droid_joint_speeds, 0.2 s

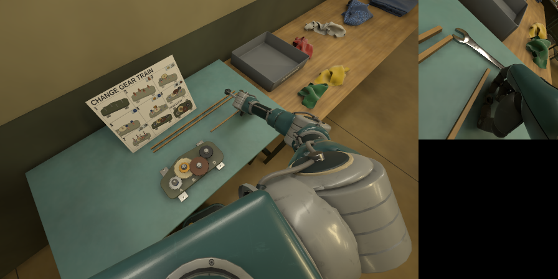R joints 27 43 -47 60 14 -62 97, 524 -462 845, 0 0 -100, 34 -94 0, 13, tips 17 27 106, 17 67 107, 7 43 74, -10 40 66, -22 39 60. Torso joints 914. Base. Camera 109 -32 1615, 40 -19 -90, -43 -90 0

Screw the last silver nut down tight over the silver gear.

[0.00, 0.00, 0.00, 0.00, 0.00, 0.00, 0.00, 0.93, 0.001, 0.024, -0.003, 0.003, -0.023, 0.000, 0.000, 0.000, 0.000, 0.000, 0.000, 0.000, 0.000, 0.000, 0.000, 0.000, 0.000, 0.000, 0.00]
